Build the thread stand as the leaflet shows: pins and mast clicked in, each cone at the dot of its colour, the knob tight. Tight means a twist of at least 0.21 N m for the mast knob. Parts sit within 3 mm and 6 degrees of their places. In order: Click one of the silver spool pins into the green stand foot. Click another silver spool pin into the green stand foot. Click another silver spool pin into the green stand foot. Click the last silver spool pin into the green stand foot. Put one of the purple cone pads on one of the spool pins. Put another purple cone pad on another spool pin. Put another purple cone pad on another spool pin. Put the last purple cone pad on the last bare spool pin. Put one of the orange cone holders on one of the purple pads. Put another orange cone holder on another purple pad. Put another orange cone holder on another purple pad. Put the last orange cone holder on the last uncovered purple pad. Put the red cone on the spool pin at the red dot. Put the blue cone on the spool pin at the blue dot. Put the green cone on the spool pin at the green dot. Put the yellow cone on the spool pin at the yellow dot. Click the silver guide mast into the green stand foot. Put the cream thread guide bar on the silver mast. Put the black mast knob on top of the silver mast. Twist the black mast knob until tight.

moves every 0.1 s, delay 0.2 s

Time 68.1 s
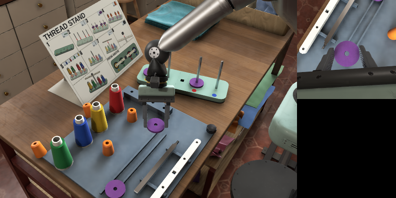C542 R509668404499585447400500502055e583569446

R516477542500517500500
R517477544500517500500
R517480545500517499500
R517482545500517499500
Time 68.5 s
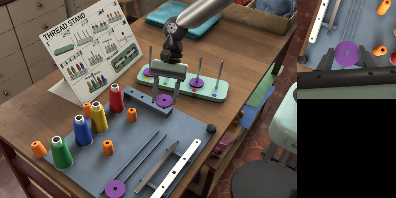C542 R516657422486585449404500527055e597557452

R517483545500517500500
R517485546500517500500
R517488547500517500500
R517490546500517500500
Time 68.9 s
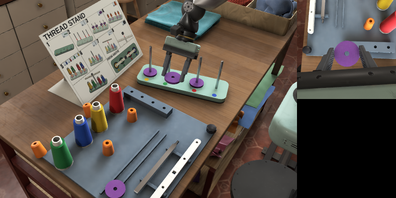C542 R523649443473585454414500551055e610549455

R517492544500517500500
R515494539500515500500
R511496528500511500500
R507498517500507499500
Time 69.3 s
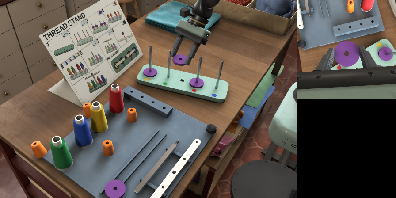C542 R530645463462584462430500571055e620544456

R503499508
hold
R499500500
hold
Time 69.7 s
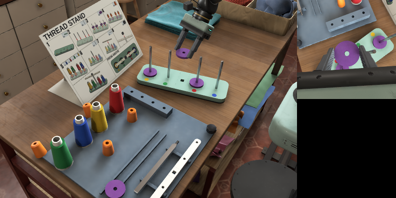C542 R533644469459585466436501577055e623543457

hold
hold
R496500505
R492500511
R486501518
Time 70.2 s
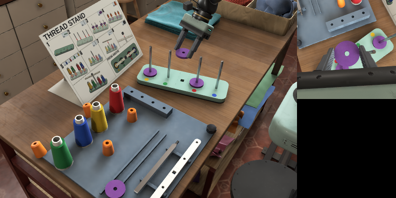C542 R532644469459585466436501577055e623543457

R482502523
R481502524500500501500
R483502522
R489505514
